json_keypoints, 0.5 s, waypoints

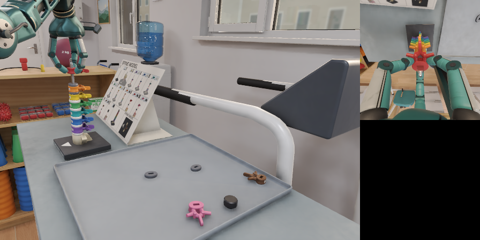R 443 393 1132, 0 0 -100, -48 -88 0, 28, tips 0 -23 152, 21 12 152, -16 9 152. Base. Camera 272 -439 1231, 55 77 -31, 82 -57 4
{"arm": {"points": [442.5, 392.1, 1251.6, 454.3, 413.5, 1131.7, 431.4, 371.5, 1131.5], "thumb": [0.0, -23.4, 152.1], "index": [21.2, 12.3, 152.0], "middle": [-16.2, 9.3, 152.1]}, "base": [0.0, 0.0, 0.000]}

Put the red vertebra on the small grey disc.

{"arm": {"points": [442.4, 391.8, 1225.0, 450.7, 406.7, 1105.0, 434.9, 377.8, 1104.9], "thumb": [0.0, -20.6, 151.2], "index": [16.5, 11.4, 150.3], "middle": [-12.7, 7.7, 150.6]}, "base": [0.0, 0.0, 0.001]}
